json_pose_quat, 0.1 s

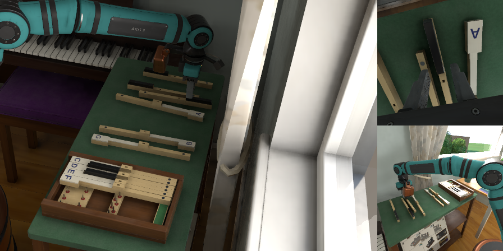R 920 107 58, 0 0 -100, -33 -94 0, 33. Camera 577 -1300 1137, 18 74 -65, 98 -17 9
{"arm": {"position": [0.920, 0.107, 0.058], "rotation": [0.000, 0.986, -0.169, 0.001], "gripper": 0.033}}

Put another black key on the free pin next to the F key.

{"arm": {"position": [0.920, 0.108, 0.047], "gripper": 0.027}}
